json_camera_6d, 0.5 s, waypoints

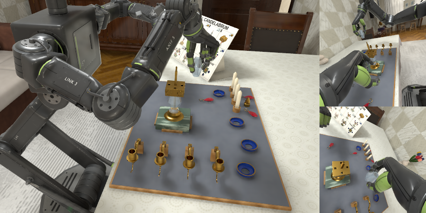R 119 -126 792, -1 84 54, 75 -35 56, 27, tips 14 24 124, 24 67 126, 6 66 125, -10 43 56, -22 41 51. L -21 -207 1071, -25 97 7, -43 -17 88, 32, tips 15 -15 124, 15 -79 126, 7 -44 74, -10 -41 66, -21 -39 60. Base. Camera 616, 1 -84 -54
{"right": {"position": [0.119, -0.126, 0.792], "rotation": [-0.666, -0.414, 0.621, 0.746, -0.354, 0.565], "gripper": 0.027, "thumb": [0.014, 0.024, 0.124], "index": [0.024, 0.067, 0.126], "middle": [0.006, 0.066, 0.125], "ring": [-0.010, 0.043, 0.056], "little": [-0.022, 0.041, 0.051]}, "left": {"position": [-0.021, -0.207, 1.071], "rotation": [-0.867, -0.188, -0.462, -0.434, -0.171, 0.885], "gripper": 0.032, "thumb": [0.015, -0.015, 0.124], "index": [0.015, -0.079, 0.126], "middle": [0.007, -0.044, 0.074], "ring": [-0.010, -0.041, 0.066], "little": [-0.021, -0.039, 0.060]}, "base": [0.000, 0.000, 0.000]}

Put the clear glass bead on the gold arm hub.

{"right": {"position": [0.062, -0.175, 0.869], "rotation": [-0.729, -0.386, 0.565, 0.684, -0.386, 0.618], "gripper": 0.012, "thumb": [0.017, 0.052, 0.115], "index": [0.022, 0.050, 0.121], "middle": [0.006, 0.054, 0.120], "ring": [-0.010, 0.043, 0.056], "little": [-0.021, 0.041, 0.051]}, "left": {"position": [-0.021, -0.207, 1.071], "rotation": [-0.867, -0.187, -0.461, -0.434, -0.171, 0.885], "gripper": 0.032, "thumb": [0.015, -0.015, 0.124], "index": [0.015, -0.079, 0.126], "middle": [0.007, -0.044, 0.074], "ring": [-0.010, -0.041, 0.065], "little": [-0.021, -0.039, 0.059]}, "base": [0.000, 0.000, 0.000]}
